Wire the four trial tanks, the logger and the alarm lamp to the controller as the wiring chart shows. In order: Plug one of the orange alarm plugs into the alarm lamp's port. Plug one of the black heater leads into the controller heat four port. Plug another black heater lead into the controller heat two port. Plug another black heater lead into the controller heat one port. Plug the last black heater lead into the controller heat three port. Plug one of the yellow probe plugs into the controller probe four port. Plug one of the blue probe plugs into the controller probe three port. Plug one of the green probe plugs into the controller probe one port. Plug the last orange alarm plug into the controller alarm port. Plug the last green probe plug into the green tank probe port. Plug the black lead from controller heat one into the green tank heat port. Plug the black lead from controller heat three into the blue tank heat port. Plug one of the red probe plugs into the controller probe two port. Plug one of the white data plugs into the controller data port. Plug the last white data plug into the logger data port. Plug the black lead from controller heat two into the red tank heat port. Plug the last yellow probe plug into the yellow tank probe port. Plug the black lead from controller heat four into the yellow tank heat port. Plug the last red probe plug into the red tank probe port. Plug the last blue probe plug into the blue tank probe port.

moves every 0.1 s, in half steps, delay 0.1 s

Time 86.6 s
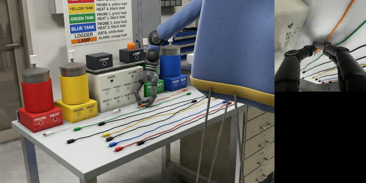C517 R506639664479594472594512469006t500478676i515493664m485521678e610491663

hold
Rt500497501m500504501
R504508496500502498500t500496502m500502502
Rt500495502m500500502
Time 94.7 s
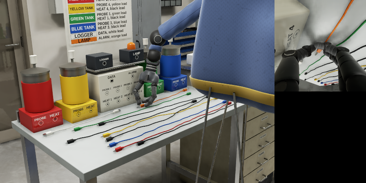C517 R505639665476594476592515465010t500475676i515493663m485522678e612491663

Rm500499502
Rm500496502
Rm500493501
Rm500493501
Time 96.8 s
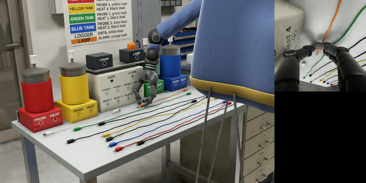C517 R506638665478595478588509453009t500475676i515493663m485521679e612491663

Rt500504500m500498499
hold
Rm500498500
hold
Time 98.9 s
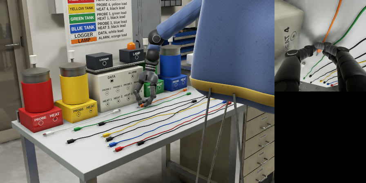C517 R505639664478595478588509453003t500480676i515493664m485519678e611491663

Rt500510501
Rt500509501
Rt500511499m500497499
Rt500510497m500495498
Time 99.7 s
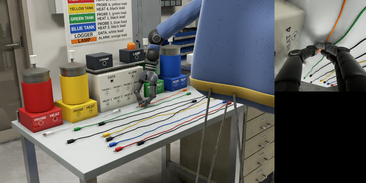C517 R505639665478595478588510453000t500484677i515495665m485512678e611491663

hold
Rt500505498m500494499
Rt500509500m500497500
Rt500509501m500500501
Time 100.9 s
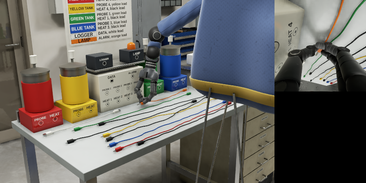C517 R506634663478595478588509453000t500485678i515495665m485513677e614488664

R512468486m500492500
R508476488m500492500
R504482492
R504490494m500501500
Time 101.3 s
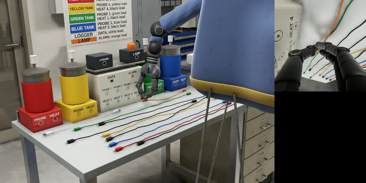C517 R508628661478595478588510453000t500485678i515495665m485506678e618485664

Rm500505500
Rm500506500
hold
Re490496500
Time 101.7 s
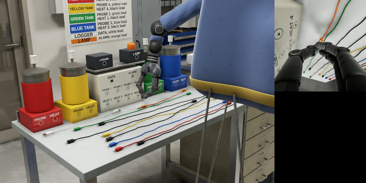C517 R509627660478595478588509453000t500485678i515496665m485508678e619485664

R504496494
R506494490
R512494484
R514488482
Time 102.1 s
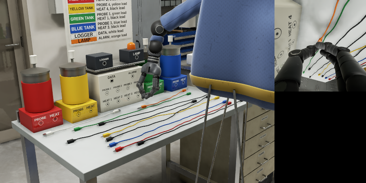C517 R510627660479595478588509453000t500485678i515496665m485510678e619484664

R518488480
R518488476
R518488478
R516490482
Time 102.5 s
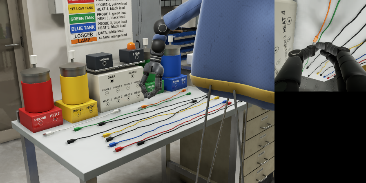C517 R513625656478595478588510453000t500485678i515496665m485510678e623483664

R512494486
R508496488
hold
hold
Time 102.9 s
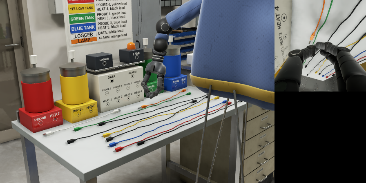C517 R515624653478595478588509453000t500485678i515496665m485510678e626483663

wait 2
Rt500503499m500501501
Rt500492503i500509506m500512504
Rt500466507i500530515m500538508
Rt500447506i500563519m500562504
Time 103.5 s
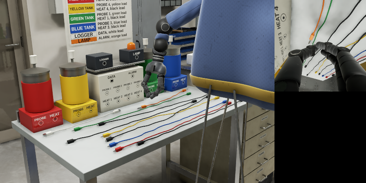C517 R516624653478595478588509453004t500481680i515499668m485516680e626483663

Rt500435496i500574509m500565496
Rt500455492i500557501m500544493
Rt500474492i500539493m500524493
Rt500489496m500509497
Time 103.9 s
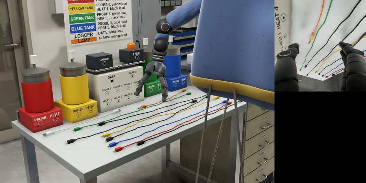C517 R515624653478595478588509453143t500414679i515576683m485585680e626483663

hold
Rt500503500i500499499m500497500
Rt500513500i500489500m500489500
Rm500489500
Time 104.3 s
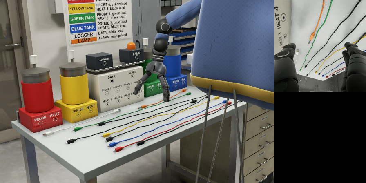C517 R515624653478595478588509453152t500410677i515587679m485587679e626483663

Rt500510499i500490499m500490499
Rt500507499i500490499m500490499
Rt500507500i500490500m500489500
Rt500506500i500489500m500488500
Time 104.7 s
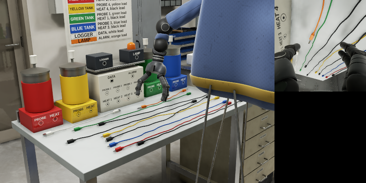C517 R515624653478595478588509453125t500424677i515572678m485572678e626483663

Rt500507500i500488500m500488500
Rt500507500i500489500m500489500
Rt500508500i500489500m500488500
Rt500508500i500488500m500488500
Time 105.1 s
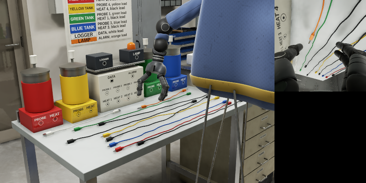C517 R515624653478595478588509453103t500433677i515559678m485558678e626483663

Rt500509500i500488498m500488497
Rt500509500i500488493m500488492
Rt500509500i500488486m500487485
Rt500509500i500488484m500488485
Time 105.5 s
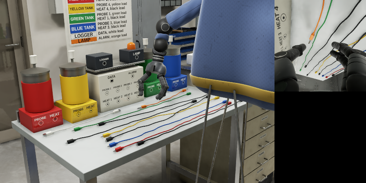C517 R515624653478595478588509453076t500443677i515543674m485542673e626483663

Rt500511494i500490489m500490490
Rt500512489i500490495m500490496
Rt500512485i500490499m500494499
Rt500512487i500494500m500495500
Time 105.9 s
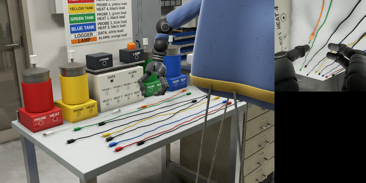C517 R515624653478595478588509453048t500458669i515529660m485528660e626483663

Rt500509492i500495500m500495500
Rt500507497
Rt500505500
Rt500505500
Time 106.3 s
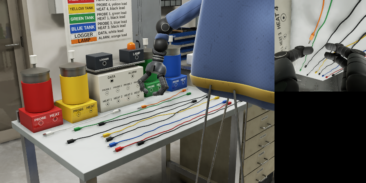C517 R515624653478595478588509453031t500469658i515523660m485523660e626483663

Rt500503500
Rt500504499i500498499m500498499
Rt500503500i500500499m500499500
Rt500503499i500498499m500498499
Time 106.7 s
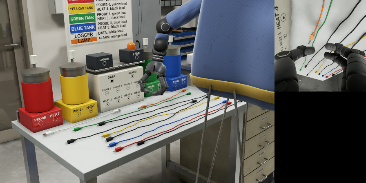C517 R515624653478595478588509453025t500474658i515522660m485522660e626483663

Rt500501500i500501500m500501500
hold
Ri500501501
hold
R500498498t500504500i500497500m500497500
R494500502502504498500t500502500i500499500m500499500
R488506504504508496500t500503500i500497500m500497500
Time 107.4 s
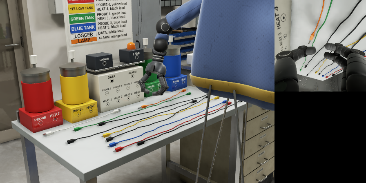C517 R515625653478595478588509453021t500478658i515521660m485521660e626483663

R482512508504510494500i500499500m500499500
R478516510504514492500t500504498i500496498m500497499
R476518512506516490500t500500499i500499500m500499500
R476520510508518490500t500502499i500497499m500497499
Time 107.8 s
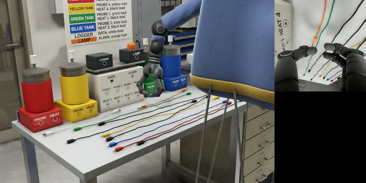C517 R511628656482597482583506445016t500481657i515519659m485519659e620484664

R482520508508520490500t500499501i500500501m500500501e452508499
R486520506508520490500i500501501
R490518506508518490500t500499501i500501501
R494520502508516490500
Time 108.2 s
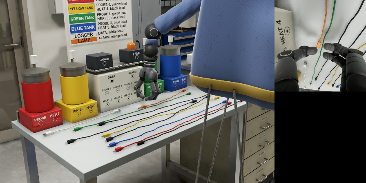C517 R508633658487599489575503434016t500480658i515519660m485519660e610486664

R496518500506510494500
R498518498
R500516498
R500512498
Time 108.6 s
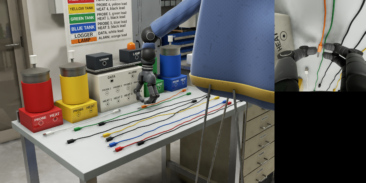C517 R507638659491599493571502430016t500480658i515519660m485519660e605488663

R500508498
R500504498
hold
hold
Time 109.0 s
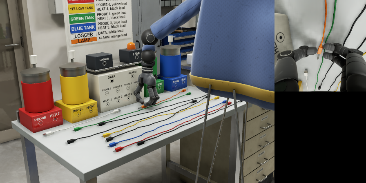C517 R507640659490599493571502430016t500480658i515519660m485519660e604490663

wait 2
R500498496
hold
R500500496
R498502498
R498504498
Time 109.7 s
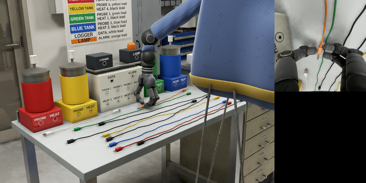C517 R507641659490599493571502430016t500480658i515519660m485519660e604490663

R500502496
R502502496
hold
R500500496
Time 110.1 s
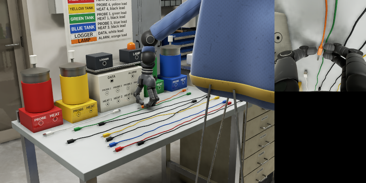C517 R507642659490599493571502430016t500480658i515519660m485519660e603491663

hold
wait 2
Rt500505500i500495500m500495500
hold
Ri500495500m500495500
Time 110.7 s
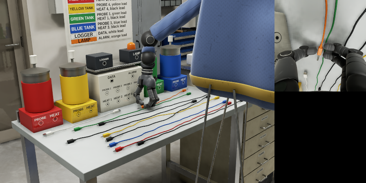C517 R507642659490599493571502430014t500481658i515518660m485518660e603491663

Rt500503500i500495500m500495500
Rt500498500i500495500m500499500
Rt500500499i500498499m500498499
Rt500503498i500497498m500497498
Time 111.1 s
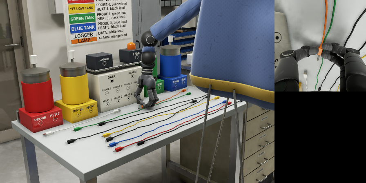C517 R507642659490599493571502430006t500484659i515513661m485513661e603491663

hold
hold
Rm500497499
Rt500504499
Rt500504498m500496498
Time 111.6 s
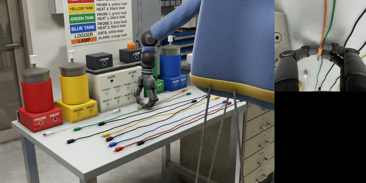C517 R507642659490599493571502430006t500484658i515512660m485513660e603491663

hold
Rt500505498i500496498m500495498
R500494498
R500488498t500506497i500495498
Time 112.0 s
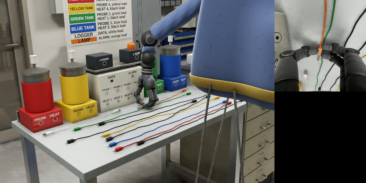C517 R507642659490599493571502430005t500484658i515512660m485513660e603491663

R500484498t500507496i500495497m500494497
R500482498
R500478496
R500476496
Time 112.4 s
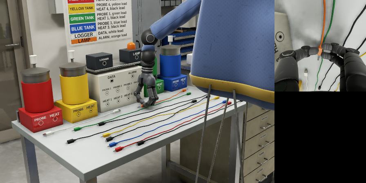C517 R507640659490599493571502430005t500484658i515512660m485513660e604490663

R500478496
R500480498
R502480498
R502484498
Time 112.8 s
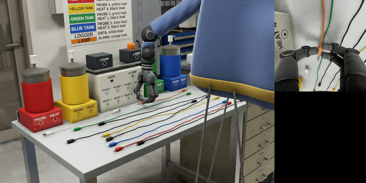C517 R507636659490599493571502430005t500484658i515512660m485513660e605488663

R500488498e494494500
R500492498
hold
hold
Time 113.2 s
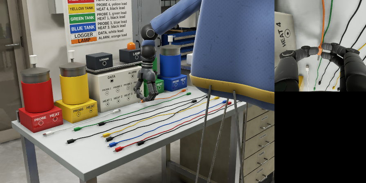C517 R507634659490599493571502430005t500484658i515512660m485513660e605486663

hold
hold
R504486494500504500500
R506476490500510500500
R510466488500518500500
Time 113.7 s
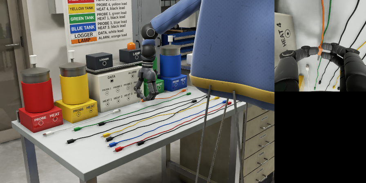C517 R507632659490599493570502428005t500485658i515512660m485513660e606486663

R510458484500522500500
R510450484500526500500
R510448484500528500500
R510448484500530500500
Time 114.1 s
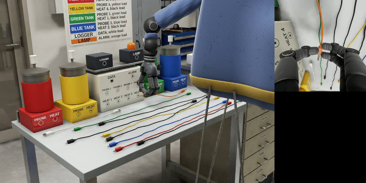C517 R509624656489599495556502417005t500485658i515512660m485513660e612483664

R512452486500530500500e524482502
R510454488498530500500
R508452488498530500500
R508454490500530500500
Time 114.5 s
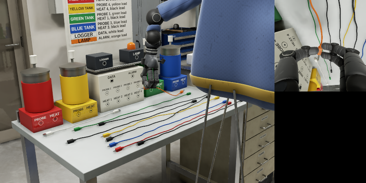C517 R511614654487599497536502407005t500485658i515512660m485513660e618479664

R506456492500528500500
R504456494500528500500
R502456496500530500500
R502460496500530500500
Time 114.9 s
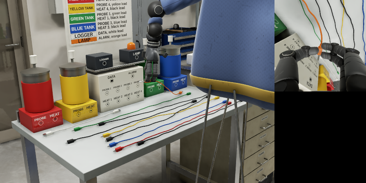C517 R513604653486599501514503401005t500485658i515512660m485513660e623477664

R502462498500530500500e506486500
R500460502500530500500
R498458502500530500500
R500462504500530500500
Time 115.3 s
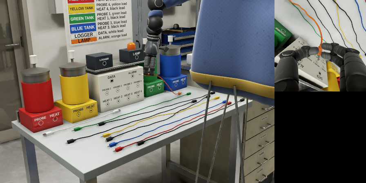C517 R513596654486599503491502400005t500485658i515512660m485513660e625473663

R498456508500530500500
R500458512500528500500
R498460512500528500500i500494497m500493496
R498464514500530500500
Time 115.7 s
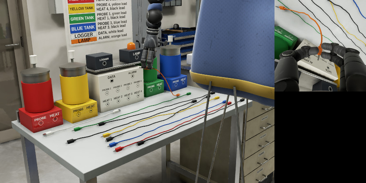C517 R513588656487599506470502405005t500485658i515512660m485513660e626471663

R498466514500530500500e496486498
R500472516500530500500
R498474516500530500500
R498476518500530500500
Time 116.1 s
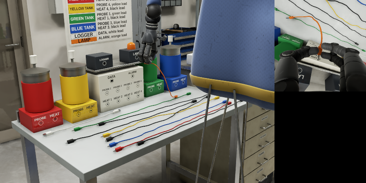C517 R512582660488599509449501414005t500484658i515512660m485513660e626468663

R498482518500528500500
R496488520500524500500
R496494522502518498500
R497498528
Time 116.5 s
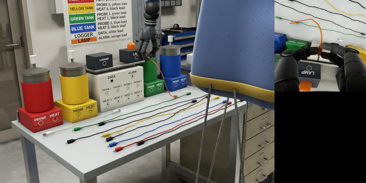C517 R512579665490599510433501426005t500484658i515512660m485513660e625468663

R495500536
R495502536e498500500
R497502532
R498498522
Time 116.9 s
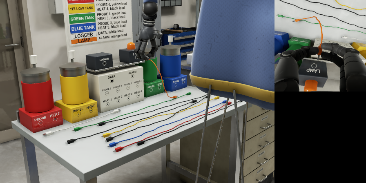C517 R511580673491599511432502427005t500484658i515512660m485513660e623467663

R498496512500502502500
R498498504
R500498500
R500496498502500500500
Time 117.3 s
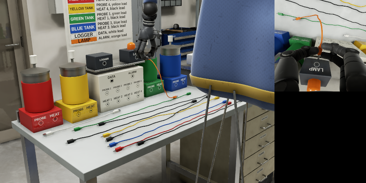C517 R510580676490599511431501428005t500484658i515512660m485513660e623468663

hold
hold
R498498498
R496498500
R494496502
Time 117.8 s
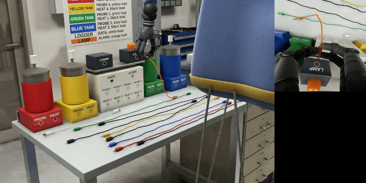C517 R510580676490599512431502428005t500484658i515512660m485513660e623468663

R494496504498500498500
R494496506
R492494508
R492494508
